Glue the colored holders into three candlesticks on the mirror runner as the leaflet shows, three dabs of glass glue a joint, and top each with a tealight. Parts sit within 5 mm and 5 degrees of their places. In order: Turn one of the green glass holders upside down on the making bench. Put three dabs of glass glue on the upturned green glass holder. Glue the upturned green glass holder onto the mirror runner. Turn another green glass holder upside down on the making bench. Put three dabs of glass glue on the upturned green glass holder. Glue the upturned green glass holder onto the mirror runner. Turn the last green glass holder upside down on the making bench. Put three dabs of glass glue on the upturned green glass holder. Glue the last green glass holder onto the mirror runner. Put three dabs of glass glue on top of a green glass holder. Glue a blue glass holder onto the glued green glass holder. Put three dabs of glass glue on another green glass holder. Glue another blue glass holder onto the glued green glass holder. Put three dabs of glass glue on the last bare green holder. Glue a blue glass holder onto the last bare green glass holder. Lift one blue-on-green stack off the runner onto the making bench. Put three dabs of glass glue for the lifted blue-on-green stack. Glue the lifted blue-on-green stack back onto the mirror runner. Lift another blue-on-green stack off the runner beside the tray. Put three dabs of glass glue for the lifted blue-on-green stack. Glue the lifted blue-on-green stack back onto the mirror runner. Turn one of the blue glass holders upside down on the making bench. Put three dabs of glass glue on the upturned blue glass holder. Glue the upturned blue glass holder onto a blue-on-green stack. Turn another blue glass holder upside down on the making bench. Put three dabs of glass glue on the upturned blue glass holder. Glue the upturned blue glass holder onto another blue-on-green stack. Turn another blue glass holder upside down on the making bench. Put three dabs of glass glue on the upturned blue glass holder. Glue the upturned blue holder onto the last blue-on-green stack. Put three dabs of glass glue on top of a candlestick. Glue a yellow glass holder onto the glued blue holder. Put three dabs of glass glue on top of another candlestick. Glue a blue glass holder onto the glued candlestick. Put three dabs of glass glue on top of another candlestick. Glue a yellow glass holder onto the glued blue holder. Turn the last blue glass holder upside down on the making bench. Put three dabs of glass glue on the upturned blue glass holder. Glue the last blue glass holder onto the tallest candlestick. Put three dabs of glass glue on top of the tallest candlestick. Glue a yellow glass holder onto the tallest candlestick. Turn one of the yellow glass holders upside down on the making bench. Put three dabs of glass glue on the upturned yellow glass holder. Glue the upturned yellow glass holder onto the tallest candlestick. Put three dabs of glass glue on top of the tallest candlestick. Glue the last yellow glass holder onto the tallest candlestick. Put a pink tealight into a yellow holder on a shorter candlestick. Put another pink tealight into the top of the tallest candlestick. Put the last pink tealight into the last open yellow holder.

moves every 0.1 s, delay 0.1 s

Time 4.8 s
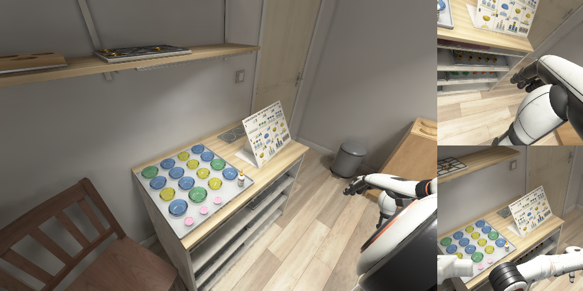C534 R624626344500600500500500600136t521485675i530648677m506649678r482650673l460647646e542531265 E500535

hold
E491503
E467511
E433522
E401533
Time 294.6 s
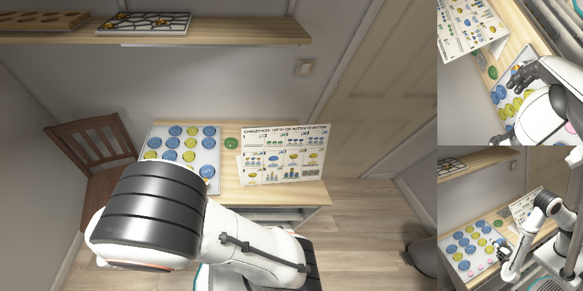C549 R458651345504488599561579507104t521504677i534629678m509629678r486557593l469556585e484547274 E500550

R497501520500505516500
R498503520500505516500
R499503522500505516500
R501505524499506516500
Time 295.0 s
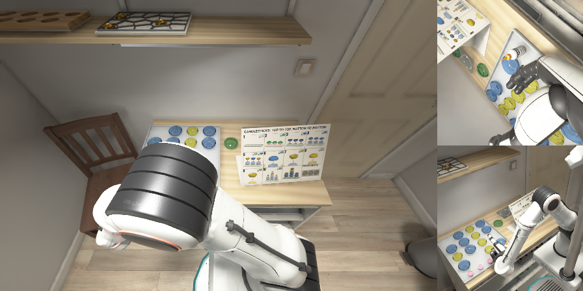C549 R457652354516489598540592504104t521504677i534629678m509629678r486557593l469556585e487546278 E500550

R503506525499507516500
R504506525499507515500
R503506526499507515500
R503506526499507516500
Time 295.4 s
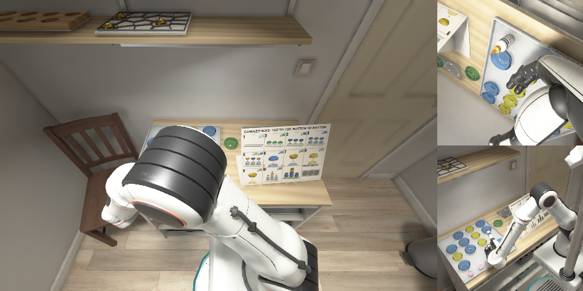C549 R458655365529494596517598501104t521504677i534629678m509629678r486557593l469556585e489545284 E500550

R505505526499507515500
R506505526499507515500
R507506526499508515500
R508506525499508515500
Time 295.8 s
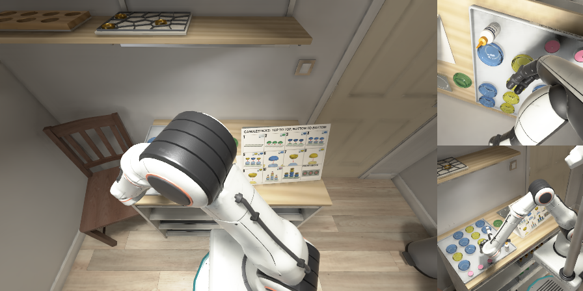C549 R461658377541502591494600500104t521504677i534629678m509629678r486557593l469556585e492545290 E500550

R509506526499508515500
R510506527500508515500
R510505526500509515500
R511505525500509515500
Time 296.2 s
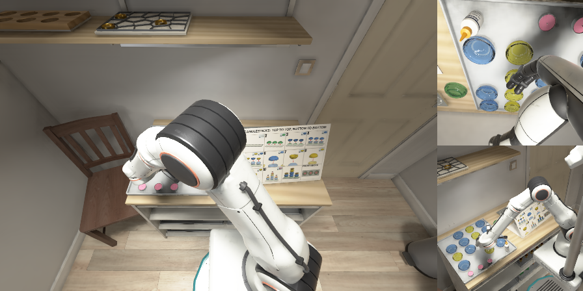C549 R465662388552513585472596502104t521504677i534629678m509629678r486557593l469556585e496544296 E500550

R512505524500509514500
R514504523500509514500
R515503524501509514500
R515503523501509514500
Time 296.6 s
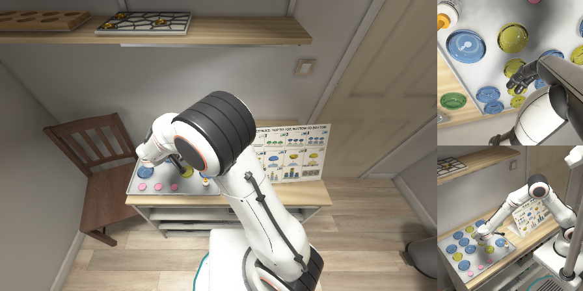C549 R471665398560524576453588509104t521504677i534629678m509629678r486557593l469556585e499545302 E500550

R515503523501510514500
R513502520501509512500
R511502517500507510500
R508501511500504507500
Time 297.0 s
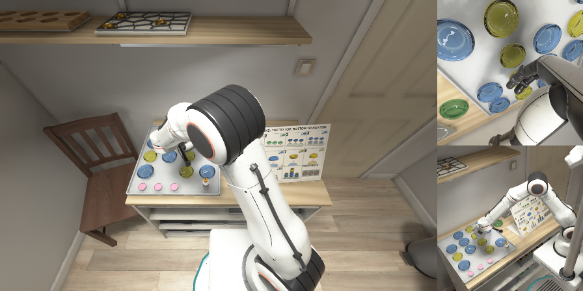C549 R476667408565535567439578518104t521504677i534629678m509629678r486557593l469556585e503545306 E500550

R506499507501502504500
R503499502501501502500
hold
R501499499
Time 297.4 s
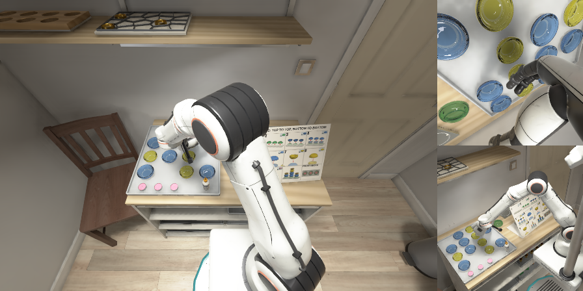C549 R478668410565539565436574520104t521504677i534629678m509629678r486557593l469556585e505545308 E500550

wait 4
R501498498
hold
hold
hold
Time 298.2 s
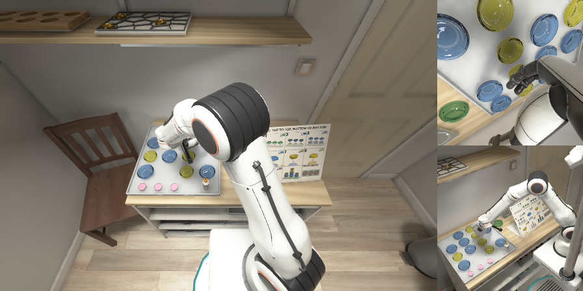C549 R478667410565539565436574520104t521504677i534629678m509629678r486557593l469556585e505545308 E500550

R503500502500501502500
R506500505500503504500
R510500510501506507500
R513501515501509509500
R516501518501511511500
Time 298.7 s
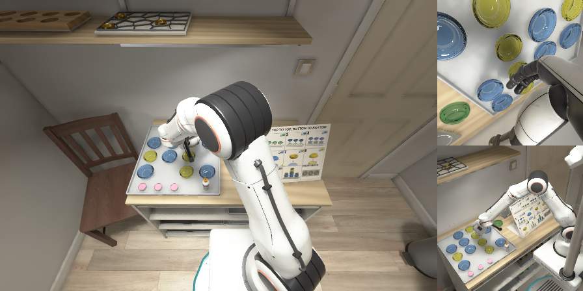C549 R480668413566542562433570524104t521504677i534629678m509629678r486557593l469556585e507545309 E500550

R518501519502511513500
R520501519502511514500
R520501519502511513500
R519500519502512513500
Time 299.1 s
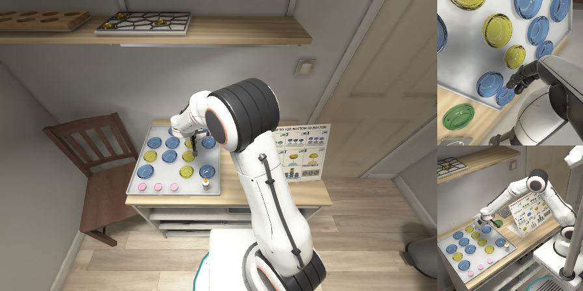C549 R488670420567553552426557537104t521504677i534629678m509629678r486557593l469556585e511546313 E500550

R519500517502513513500
R519499516502513513500
R519499514503513512500
R519498513503513512500
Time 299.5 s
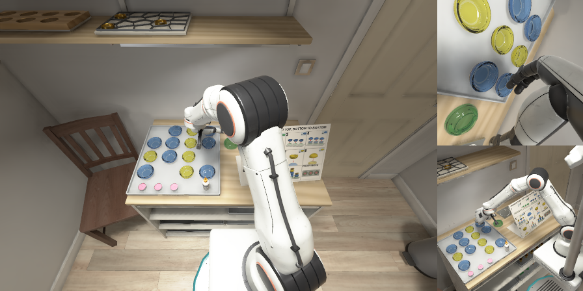C549 R496671428565565540426541553104t521504677i534629678m509629678r486557593l469556585e515546317 E500550

R519498513502512512500
R518498513502512511500
R517499512502513511500
R516500510503514511500
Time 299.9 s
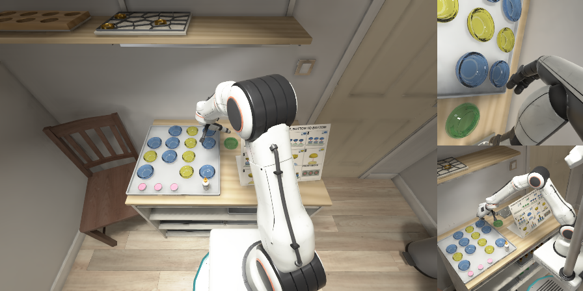C549 R503671433559575529432526569104t521504677i534629678m509629678r486557593l469556585e520547320 E500550

R517500508503514510500
R516499507502514510500
R516498507502514511500
R515499505502514510500
